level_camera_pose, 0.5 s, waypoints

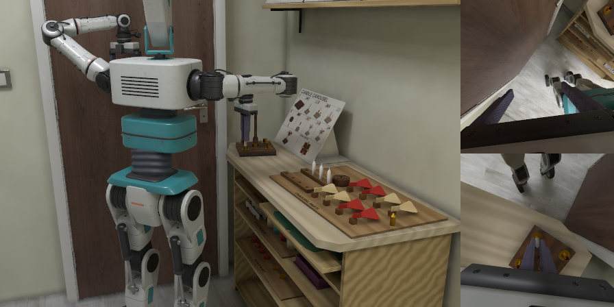R 64 560 2103, -1 100 0, -50 0 86, 11. L -472 294 2156, 0 100 0, 89 0 -46, 128. Base. Camera 1492, 0 29 96, 100 1 0
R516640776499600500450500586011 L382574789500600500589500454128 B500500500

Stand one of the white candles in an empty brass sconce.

R516641776499600500450499586028
